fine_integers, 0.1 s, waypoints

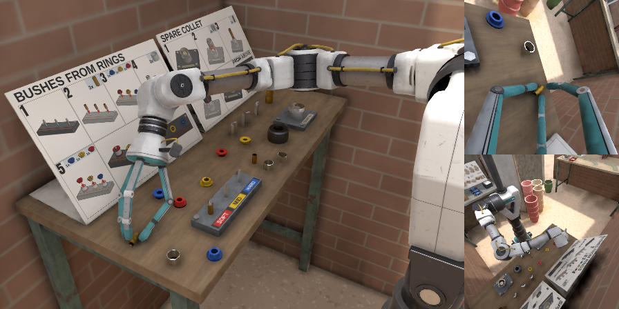R 512 268 18, -30 64 -71, 63 69 35, 23, tips 0 -18 200, 16 9 200, -16 9 199. Base. Camera 15 610 573, 50 -68 -54, -80 -60 0
51231,26767,1778,-7454,-23913,-7595,2335,0,-1809,19966,1565,892,19958,-1573,898,19929,0,0,0

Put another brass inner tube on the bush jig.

51282,26724,1673,-7330,-23968,-7540,2339,0,-1816,19963,1577,893,19953,-1587,894,19924,-6,8,1
